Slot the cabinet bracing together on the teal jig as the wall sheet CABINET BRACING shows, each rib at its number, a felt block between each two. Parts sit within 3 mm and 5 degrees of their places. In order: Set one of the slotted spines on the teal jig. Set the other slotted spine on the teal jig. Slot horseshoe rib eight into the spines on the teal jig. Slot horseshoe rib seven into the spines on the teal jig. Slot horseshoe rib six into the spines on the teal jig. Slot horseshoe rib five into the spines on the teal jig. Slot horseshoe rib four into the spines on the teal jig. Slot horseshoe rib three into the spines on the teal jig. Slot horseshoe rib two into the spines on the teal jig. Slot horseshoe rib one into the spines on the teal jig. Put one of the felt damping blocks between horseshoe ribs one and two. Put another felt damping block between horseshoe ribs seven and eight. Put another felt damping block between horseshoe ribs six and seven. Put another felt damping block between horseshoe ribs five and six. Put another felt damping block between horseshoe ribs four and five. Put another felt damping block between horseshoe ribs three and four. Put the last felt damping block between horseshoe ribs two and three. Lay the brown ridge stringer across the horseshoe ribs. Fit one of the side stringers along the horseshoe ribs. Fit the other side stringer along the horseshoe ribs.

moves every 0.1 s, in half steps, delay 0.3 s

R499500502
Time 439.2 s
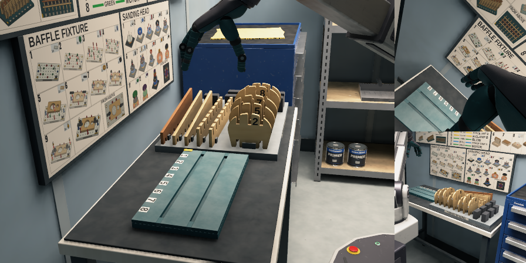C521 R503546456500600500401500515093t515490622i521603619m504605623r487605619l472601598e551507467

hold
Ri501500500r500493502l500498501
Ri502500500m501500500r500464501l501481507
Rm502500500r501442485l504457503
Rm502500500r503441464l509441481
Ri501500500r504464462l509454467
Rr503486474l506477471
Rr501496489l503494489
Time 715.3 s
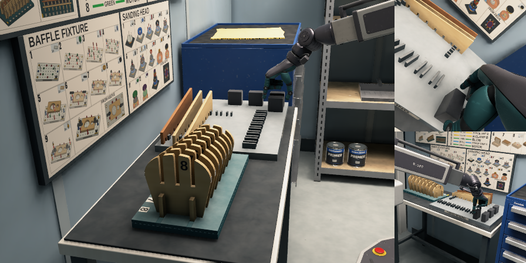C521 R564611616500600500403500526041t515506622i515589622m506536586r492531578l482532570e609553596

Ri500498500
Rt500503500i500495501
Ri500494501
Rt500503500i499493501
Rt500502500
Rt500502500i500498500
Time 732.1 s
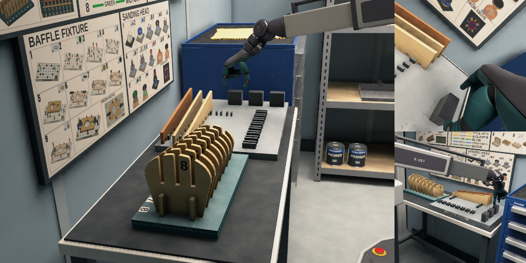C521 R529605641500600500403500526041t515507622i515588622m506537587r491531578l482532570e575550621

hold
R498500499
R497500497
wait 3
R503508499
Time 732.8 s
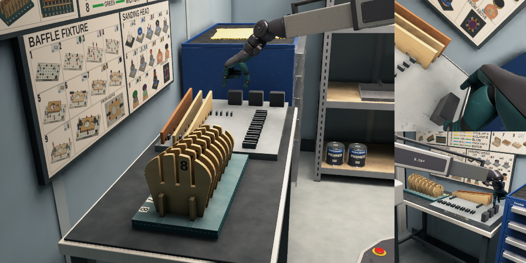C521 R529605641500600500403500526041t515507622i515588622m506537587r491531578l482532570e575550621

R505516498
R503522499
R501522503
R499516502
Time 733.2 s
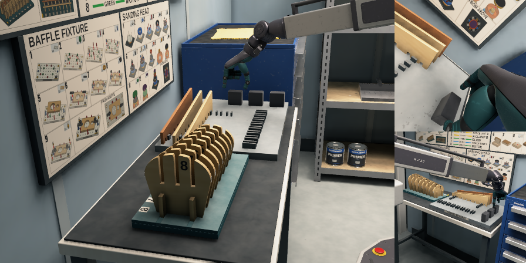C521 R530607640500600500403500526041t515507622i515588622m506537587r491531578l482532570e576551621

R500510500
R500506500
hold
hold
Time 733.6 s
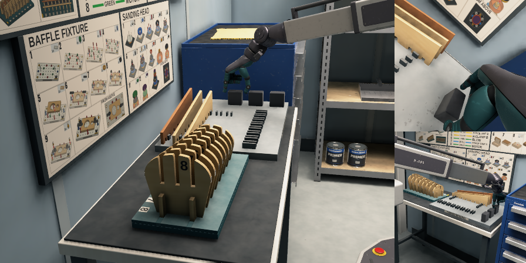C521 R530611641500600500403500526041t515507622i515588622m506537587r491531578l482532570e576555621

hold
Rt500502500i500497501
Rt500504500i500495501
hold
R498500499i500494500
Ri500496500
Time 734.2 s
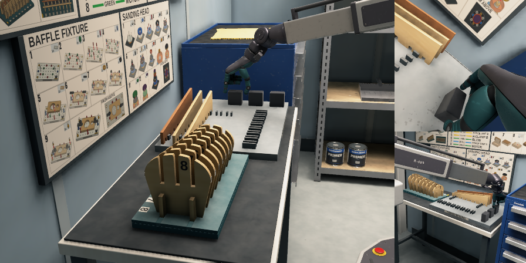C521 R530611641500600500403500526038t515508622i515586623m506536587r491531578l482532570e576555621

Rt500501500i500496500
Rt500502500i500495500
Rt500504500i500494500
Rt500502500i500499500
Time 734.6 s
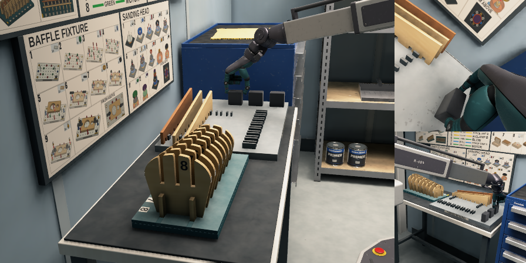C521 R530611641500600500403500526032t515511622i515579623m506536587r491531578l482532570e576555621

Rt501506499i501495500m500499499r500500499l501500500
Rt501512498i501488499m500498496r500499496l501499497
Rt501516497i501484498l502499496
Rt501514498i501484498m500498496r500499496l502499496
Rt501516497i502483498m500498496r500499496l502499496
Rm501498496r500499496l501499496
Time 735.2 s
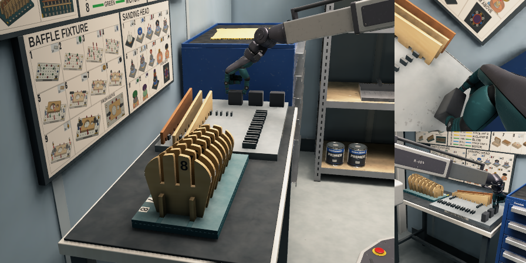C521 R530611641500600500403500526028t515514622i515577623m506535584r492531575l482532567e576555621

Ri501483498m501499496r500499496l501499496
Rm500499496r500499496l501500496
R500494500m500499496r500499496
R500484500m500499496r500499496l500500498
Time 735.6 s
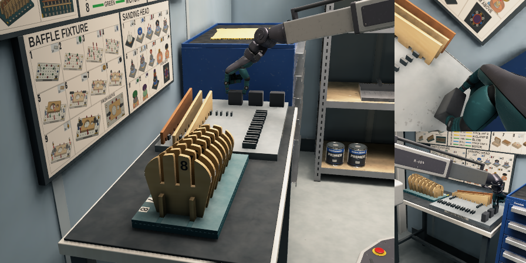C521 R530611641500600500403500526026t515514622i516577623m507533579r492529571l484530562e576555621

R498470499m500499496r500499496l500500498
R497454497
R493452482t500515497m500500497r500500497l500501499
R485460454
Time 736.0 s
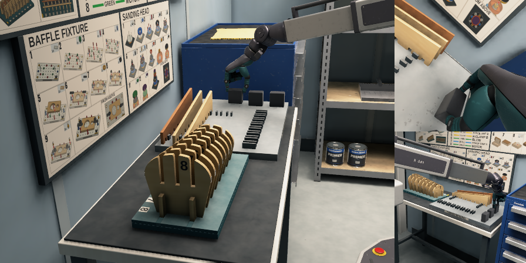C521 R530608641500600500403500526025t515514622i515578623m507532574r492528567l484530558e576552621

R481470431
R482482414m500501498r500501498
R481486407
R478482408
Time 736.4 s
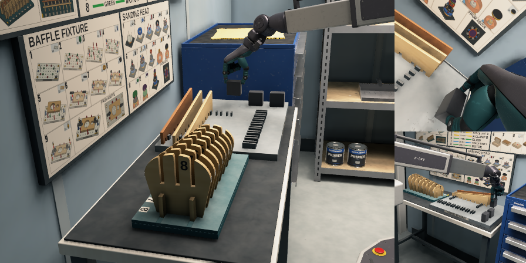C521 R527599631500600500403500526025t515514622i515577623m507532571r492528565l483531557e574544613

R478480408
R480480405
R480482403500502500500
R482482403
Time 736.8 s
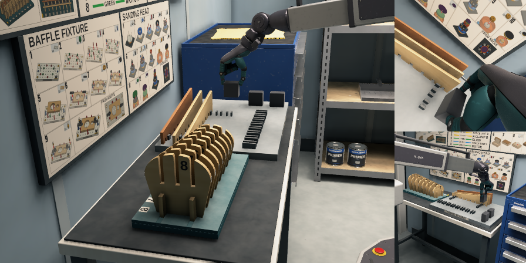C521 R523595611500600500404500526026t515514622i515577623m507532569r492529564l483531557e572540594

R481482405
R479482406
R477482406
R477484410
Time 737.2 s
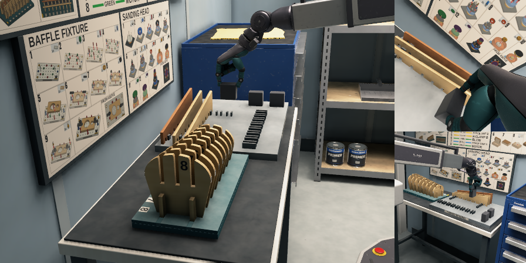C521 R519591589500600501404500527026t515514622i515577623m507532569r492529564l483531557e570537575

R479486411
R481486412
R481486412498502499500
R480486413
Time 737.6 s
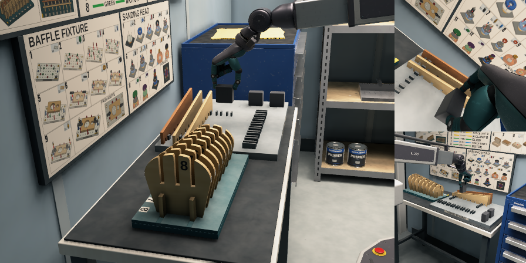C521 R515587569500600501404500527026t515514622i515577623m507532569r492529564l483531557e566534558

R480484413
R482482410
R481482407
R480482409
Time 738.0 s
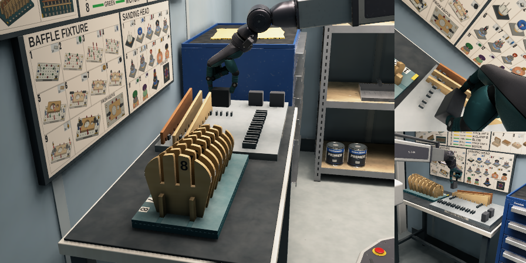C521 R511584549500600501404500528026t515514622i515577623m507532569r492529564l483531557e563531541

R478486408
R474490407t499515497r499500498
R473494408499500502500
R472496412
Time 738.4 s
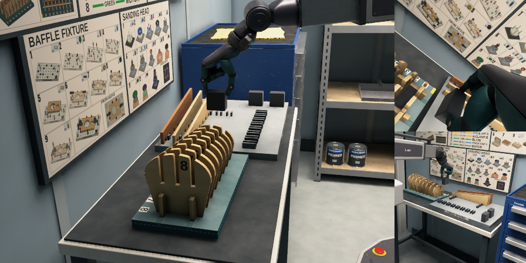C521 R506580528500600500404500528026t515514622i515577623m507532569r492529564l483531557e559528524

R472496417
R472496417
R474494422
R476494433
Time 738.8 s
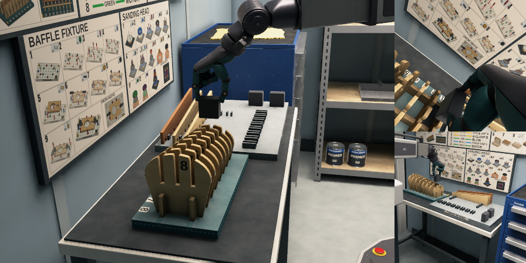C521 R500579508500600501404500529026t513514622i515577623m507532569r492529564l483531556e553527507

R479496441t502514497
R487496449
R491498459
R491504470
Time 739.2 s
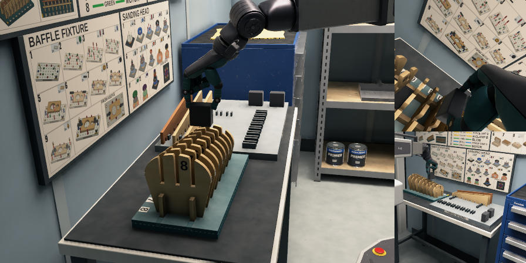C521 R495578492500600501404500529025t513514622i515577623m507532569r492529564l483531556e547526493

R491508479
R494510489
R495508496
R498504499
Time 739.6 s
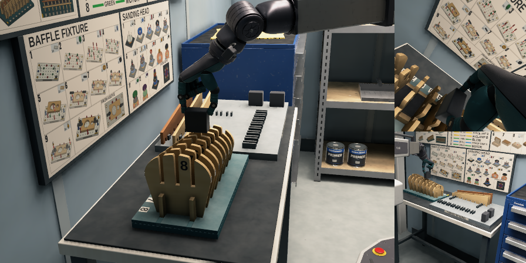C521 R493578484500600500404500529025t514515622i515577623m507532569r492529564l483531556e545527486

hold
hold
hold
hold
hold
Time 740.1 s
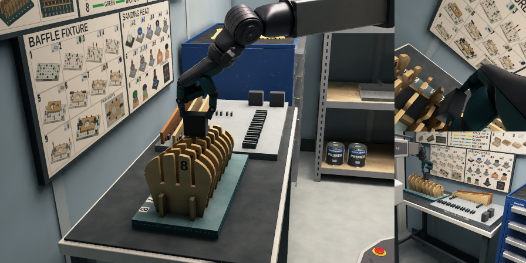C521 R493579483500600500404500528025t514515622i515577623m507532569r492529564l483531556e545528486

R500498504
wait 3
R499502502
R500506500
R500506496
R499504493
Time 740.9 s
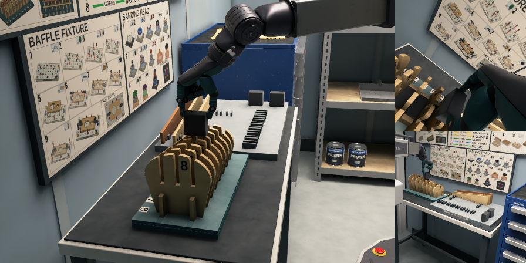C521 R493579483500600500404500528025t514515622i515577623m507532569r492529564l483531556e545528486

R499500493
R499500493
R500502496
R500506500
